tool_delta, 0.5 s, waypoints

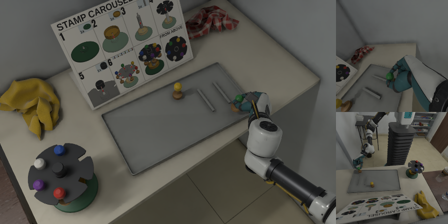R 239 796 531, -46 64 61, 80 0 60, 10, tips 15 29 124, 16 64 125, 7 43 67, -10 40 59, -21 40 54. Base. Camera 885, 1 85 52, 100 -2 0

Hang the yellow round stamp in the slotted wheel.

R505481502505500496490t502516495i502486495m500501496r500502498l500502497 B500500500
